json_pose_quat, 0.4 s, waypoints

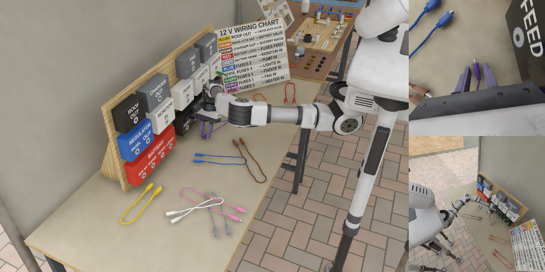R 812 -11 17, 3 39 -92, 100 -8 -1, 28. Base. Camera 145 1166 1051, 39 -69 -61, -88 -46 -4
{"arm": {"position": [0.812, -0.011, 0.017], "rotation": [0.139, -0.720, -0.664, -0.146], "gripper": 0.028}, "base": [0.000, 0.000, 0.000]}

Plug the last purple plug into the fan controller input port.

{"arm": {"position": [0.812, -0.010, 0.013]}}
